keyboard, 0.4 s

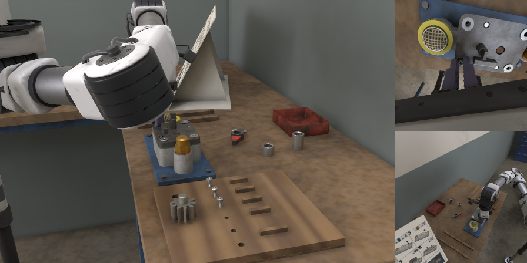R -100 304 873, 0 100 0, 58 0 -81, 10. Base. Camera 383, -1 36 93, 100 3 0

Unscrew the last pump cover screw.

> q46 x10
